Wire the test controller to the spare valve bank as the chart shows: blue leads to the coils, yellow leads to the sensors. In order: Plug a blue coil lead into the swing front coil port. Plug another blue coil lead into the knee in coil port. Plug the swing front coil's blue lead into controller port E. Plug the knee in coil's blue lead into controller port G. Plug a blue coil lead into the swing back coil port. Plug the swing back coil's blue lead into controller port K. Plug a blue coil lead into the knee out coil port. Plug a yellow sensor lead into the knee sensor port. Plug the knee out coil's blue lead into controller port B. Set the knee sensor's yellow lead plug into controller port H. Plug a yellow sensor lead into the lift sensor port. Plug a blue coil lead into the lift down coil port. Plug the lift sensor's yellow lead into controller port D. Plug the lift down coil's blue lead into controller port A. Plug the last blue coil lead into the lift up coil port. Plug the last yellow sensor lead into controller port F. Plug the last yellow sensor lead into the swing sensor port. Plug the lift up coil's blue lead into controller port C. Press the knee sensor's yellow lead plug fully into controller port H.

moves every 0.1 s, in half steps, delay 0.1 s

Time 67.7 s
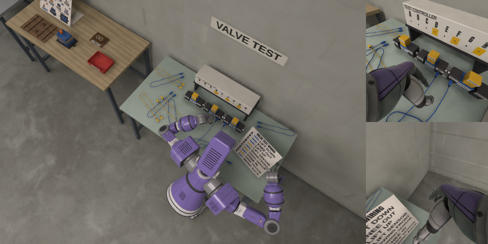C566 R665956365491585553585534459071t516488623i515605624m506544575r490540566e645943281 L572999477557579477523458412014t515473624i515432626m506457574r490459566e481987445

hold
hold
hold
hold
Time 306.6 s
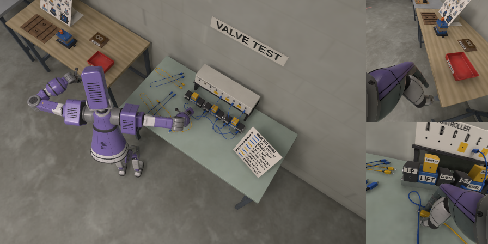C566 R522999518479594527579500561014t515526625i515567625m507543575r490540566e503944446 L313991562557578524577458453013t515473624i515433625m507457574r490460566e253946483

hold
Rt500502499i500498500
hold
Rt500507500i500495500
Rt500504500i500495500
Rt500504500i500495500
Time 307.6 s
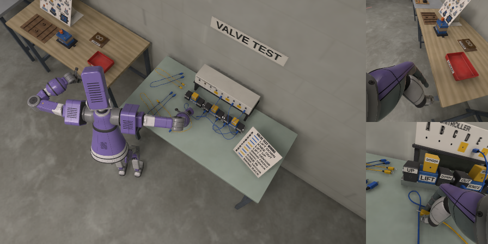C566 R522999518479594527579500561003t515533625i516560626m507543575r490540566e503944446 L313991562557578524577458453013t515473624i515433625m506457574r490460566e253946483

Rt501513495i502487495m500500497r500500498
Rt502521492i503480491r500500497
Rt501516495i502486495m500500497
Rt501509497i502491497m500500497r500500497
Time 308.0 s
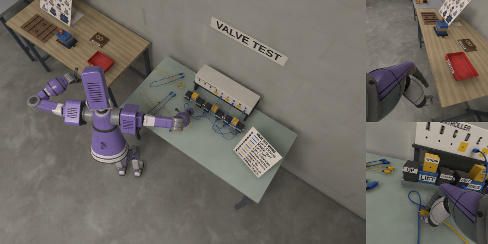C566 R522999518479594527579500561001t515534624i516558625m507543572r490540564e503944446 L313991562557578524577458453013t515473624i515433625m507457574r490460566e253946483

R500498500m500500497r500500497
R500490500m500500497
R500482500i501491497m500500497r500500497
R502472498
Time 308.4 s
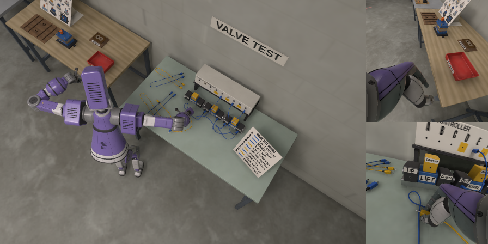C566 R522999518479594527579500561002t515534624i516558625m507543569r490540560e503943446 L313991562557578524577458453013t515473624i515433625m507457574r490460566e253946483

R504464498m500500497r500501497
R506456497
R502452498m500500497
R502458498m500501498r500501499
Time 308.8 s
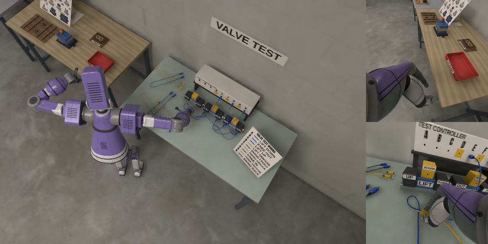C566 R523999517479594527579500561002t515534624i516558625m507544566r490541557e502939442 L313991562557578524577458453013t515473624i515433625m507457574r490460566e253946483

R504468498
R502480498
Rm500501499r499501499
R500498500
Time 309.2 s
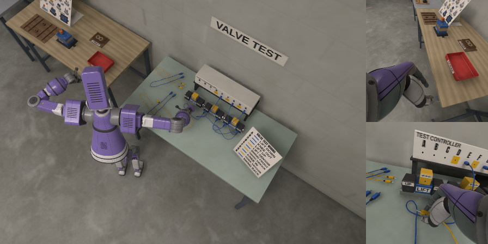C566 R523999517479594527579500561002t515534624i516558625m507545564r490542556e502934439 L313991562557578524577458453013t515473624i515433625m507457574r490460566e253946483

hold
hold
R504488498500502500500
R509474493500506500500
R527456485498518502500
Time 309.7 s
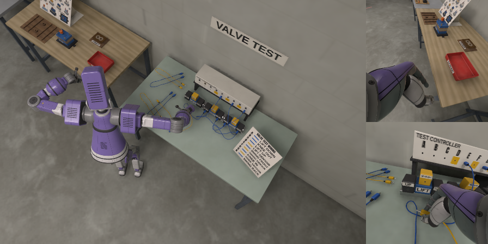C566 R524999517479594527579500561003t515534624i516558625m507545563r489543556e501933438 L313991562557578524577458453013t515473624i515433625m507457574r490460566e253946483

R544444479498530502500
R558442476496542504500t502512497i502489496
R568446473496550504500
R573452470496554504500e492468503
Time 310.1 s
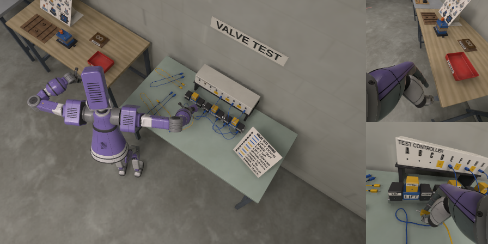C566 R532999513483594529590503544003t515534624i516558625m507545563r489543556e500924437 L313991562557578524577458453013t515473624i515433625m507457574r490460566e253946483

R573460468496554504500t502514495i502487495
R575468470497556506500t502516494i502484494
R575474472499556506500t502519493i503482492
R576484476499556506500t502521492i503479491
